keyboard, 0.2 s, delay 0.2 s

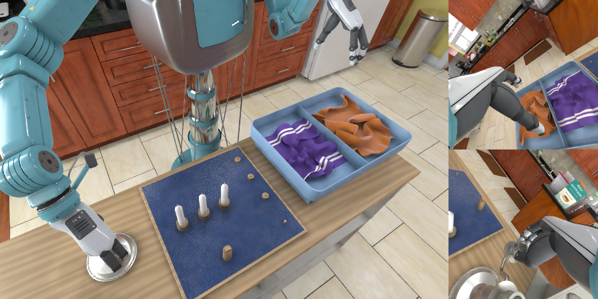R -222 527 179, -1 100 1, 74 1 -68, 19, tips 17 32 123, 23 66 124, 5 66 124. L 316 341 660, 0 100 0, -70 0 72, 96, tips 15 12 123, 21 -106 124, 4 -106 125. Base. Camera 713, 1 75 66, 100 -2 0

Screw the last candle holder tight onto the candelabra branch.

R> r1 s1 e19 x15
